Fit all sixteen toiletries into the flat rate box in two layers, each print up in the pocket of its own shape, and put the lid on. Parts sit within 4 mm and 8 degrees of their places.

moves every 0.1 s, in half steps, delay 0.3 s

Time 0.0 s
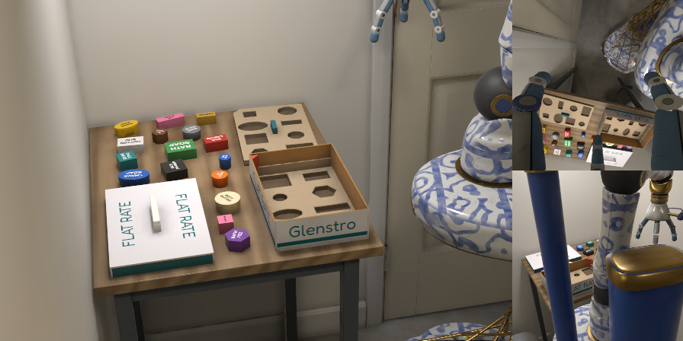C530 R576674698500600500491500400142t500418647i571541647m429541647e629603636

hold
R500496500
R500484500e500486500
R500470500e500468500
R500458500e500458500
R500450500e500458500
R500450500e500458500
R500456500e500458500
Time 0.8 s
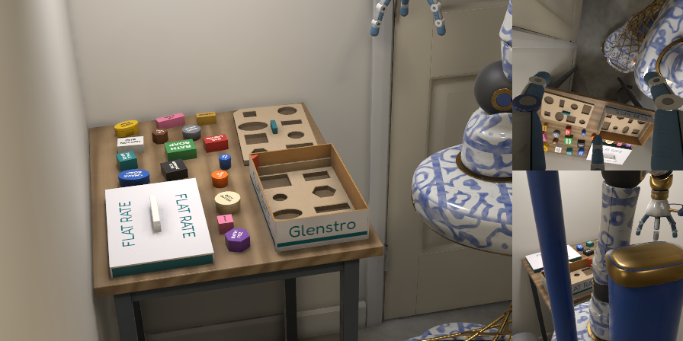C530 R576669698500600500491500400142t500418647i571541647m429541647e629599636

R500460500e500458500
R500458500e500458500
R500458500e500458500
R500458500e500458500
R500458500e500458500
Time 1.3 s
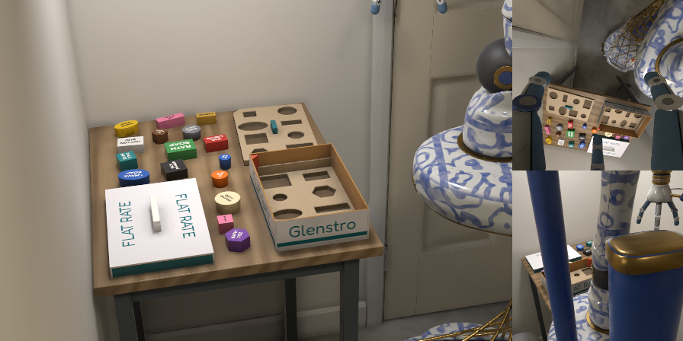C530 R576657698500600500491500400142t500418647i571541647m429541647e629588636

R500458500e500458500
R500462500e500458500
R500474500e498462501
Re498478501
hold
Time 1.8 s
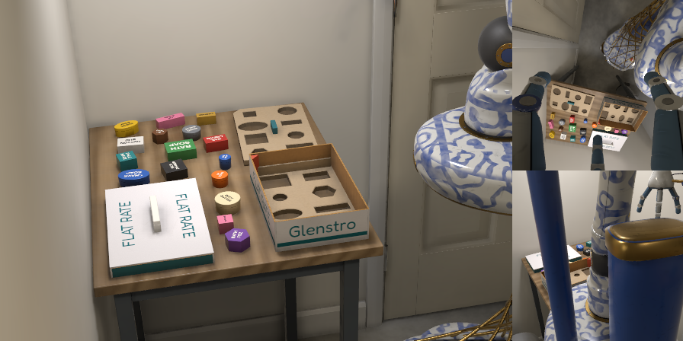C530 R576645698500600500491500400142t500418647i571541647m429541647e629577636

hold
hold
hold
R482506479500508500500t500503500i498499500m502499500
R465516453500518500500t500508500i493496500m507496500
R446530427500530500500t500512500i490494500m510494500
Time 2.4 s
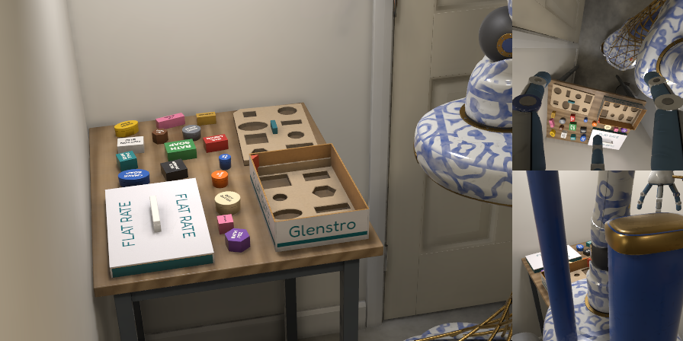C530 R576643698500600500491500400142t500418647i571541647m429541647e629572636

R435542412500542500500t500510500i491495500m509495500
R430550405500554500500t500508500i491495500m509495500
R430552405498560501500t500506500i491495500m509495500
R430554403499566503500t500505500i491495500m509495500
R430556403499570503500t500506500i491495500m509495500
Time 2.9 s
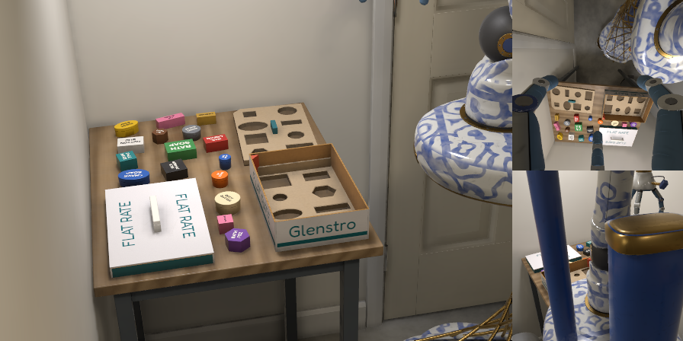C530 R566649684500600500469501405124t500430647i561535647m439535647e629572635

R430558405499572503500t500507500i491495500m509495500
R430558405499576503500t500507500i491494500m509494500
R430558405497578503500t500508500i491495500m509495500
R430558403497576503500t500508500i496498500m504498500
R428558404499574503500t500508500i496498500m504498500
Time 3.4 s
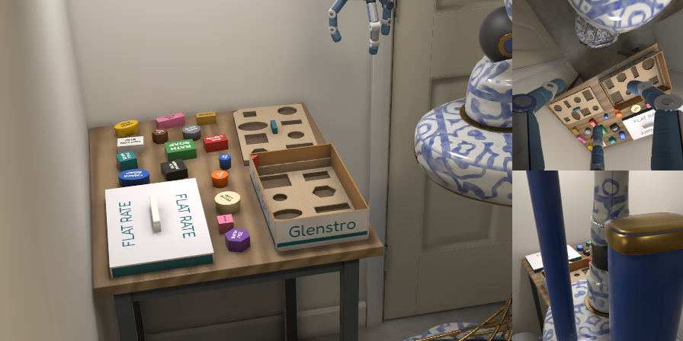C530 R547664658501600501420501441097t500440647i548528647m452528647e617570635

R430558403499574503500t500508500
R430558405499572503500t500501500i494496499m506496499
R430556405499566503500t500509498i484491496m516491496
R428556406499560503500t500503499i497498499m503498499
R432554409497554503500t500501500i505503501m495503501
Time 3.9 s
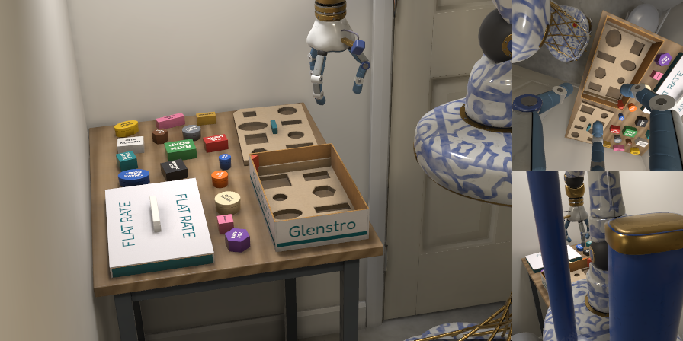C530 R528680632501600501400501508076t500452647i539523647m461523647e595572634

R442546420497542505500t500498501
R451536436499530504500
R464524455499520503500
R475516470499512503500
R487508485
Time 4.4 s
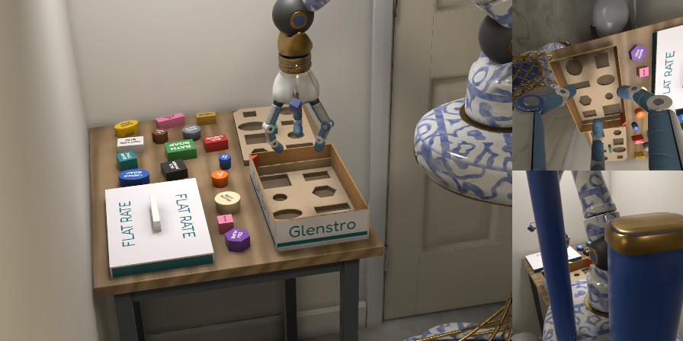C530 R510695608501600500418501557070t500456647i537521647m464521647e572582624

hold
R500498500500500500500
hold
hold
hold
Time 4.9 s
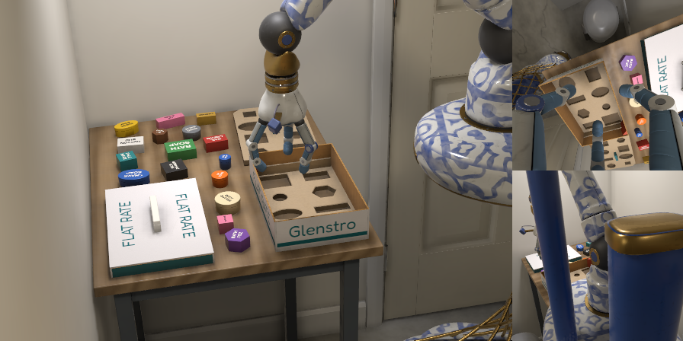C530 R504699600500600500424500565072t500456647i538522647m462522647e566586620

B503495503
B509486509
B516476515
B522467520
B527460525
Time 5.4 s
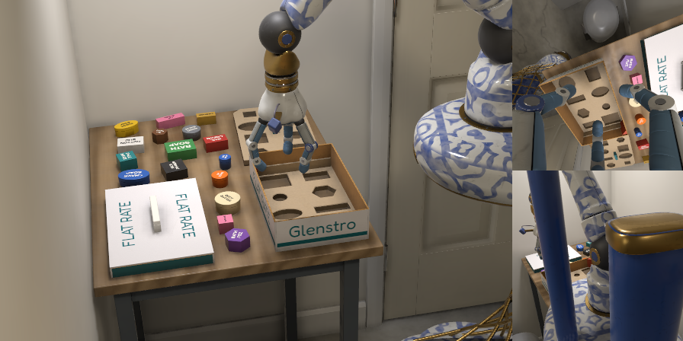C530 R504698601500600500423500564073t500456647i538522647m462522647e565586622

B531454529
B534449531
B536446533
B537446534
B536447533
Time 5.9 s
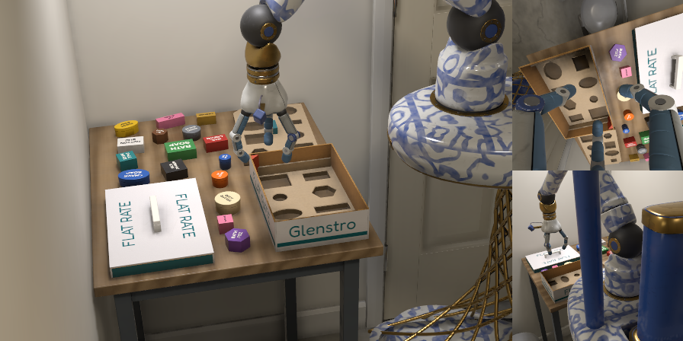C530 R493698613500600500418500557073t500456647i538522647m462522647e553586639

B533450530
R500500500 B530455527
B525462523
B519471518
B513480512
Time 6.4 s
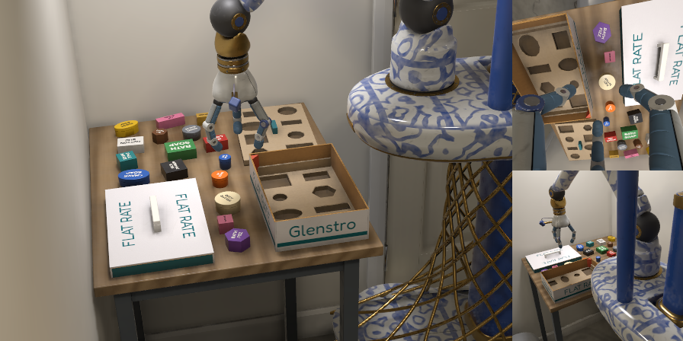C530 R481698625500600500412500547073t500456647i538522647m462522647e539586655

B507490506
hold
hold
hold
hold
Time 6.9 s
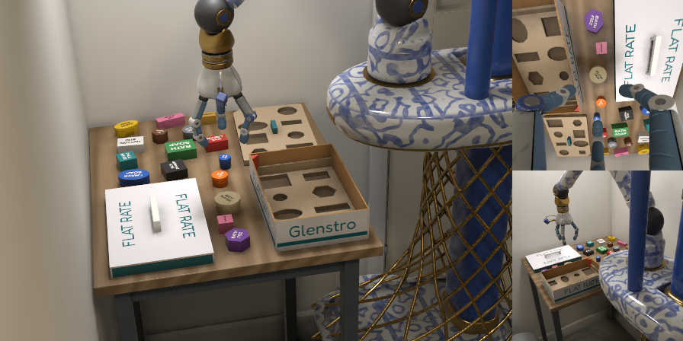C530 R474699630500600500410500543073t500456647i538522647m462522647e529587664

hold
hold
hold
R500532500
R502568500
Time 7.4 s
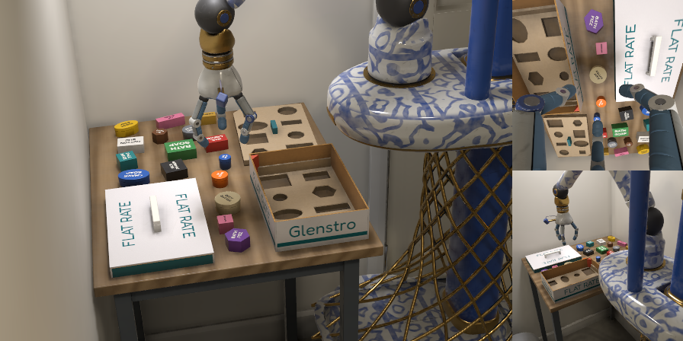C530 R475699630500600500410500543073t500456647i538522647m462522647e529587664

R502602498
R502618498
R502606500
R502578500
R502542500
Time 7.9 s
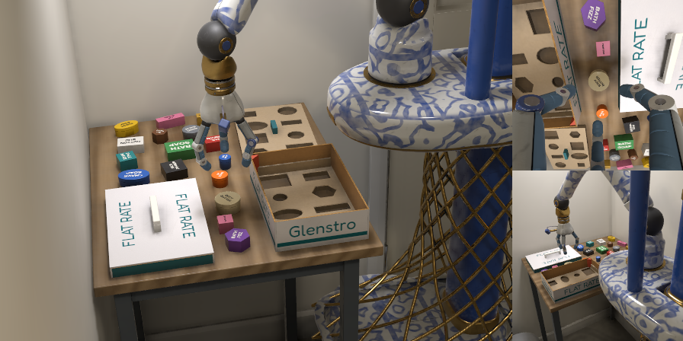C530 R475715629501600501410500543073t500456647i538522647m462522647e524592660

hold
hold
hold
hold
hold
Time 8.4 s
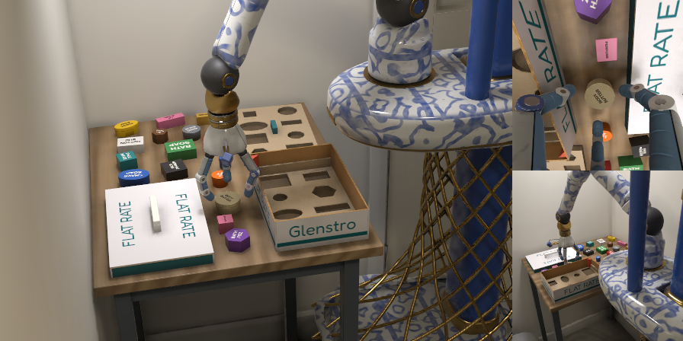C530 R475729629500600500410500543073t500456647i538522647m462522647e516602655

R496520502498498500500t500505500i496497500m504497500
R494540504
R494536502t500505500i495497500m505497500
R498520500t500505500i495498500m505497500
Rt500506500i495497500m505497500
Rt500506500i495497500m505497500
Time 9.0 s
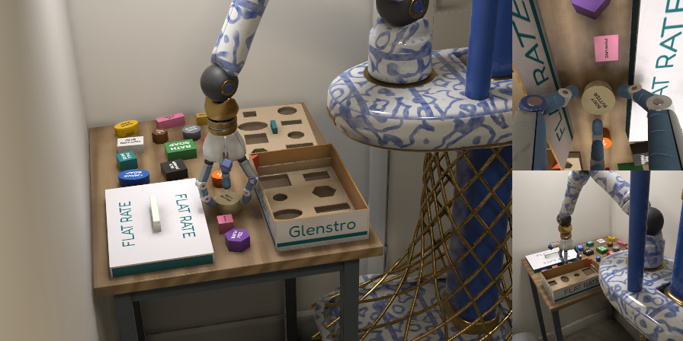C530 R474735630500600500409500542064t500460647i535520647m465520647e513605655

Rt500506500i495497500m505497500
Rt500506500i495497500m505497500
Rt500502499i497499499m503499499
R500496500t500505498i493496497m507496497
R500472500t500508497i489493496m511494496
R506440498500502498500t500510497i488493496m512493496
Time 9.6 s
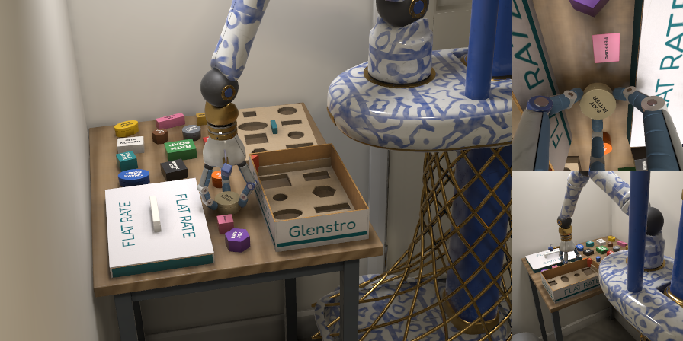C530 R474736630500600500409500542050t500468647i529517647m471517647e513606654

R523414491498502494500
R547402481496502492500
R574414472493504490500
R600436462493504490500
R612464455493504488500
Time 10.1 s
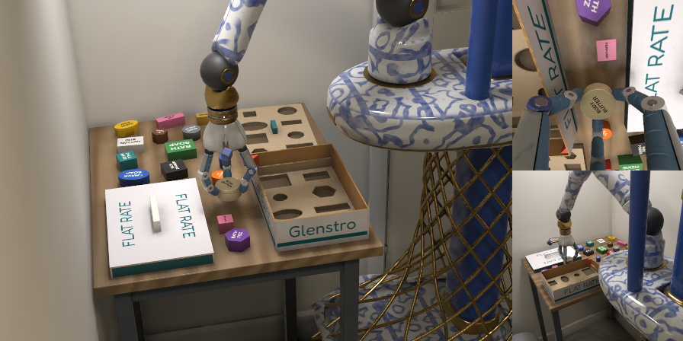C530 R476725629501600498410502543049t500468647i528516647m472516646e518599657

R619484453493506486500
R619500453493506486500
R616510455493504488500
R600516462493502490500
R580518469496502492500
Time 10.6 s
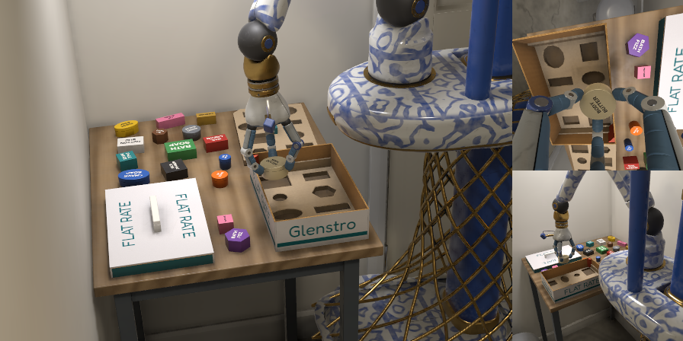C530 R502710618509599492412512546049t500468647i528517647m472516646e533586661

R557516479
R537512486
R518506493498500498500
hold
hold
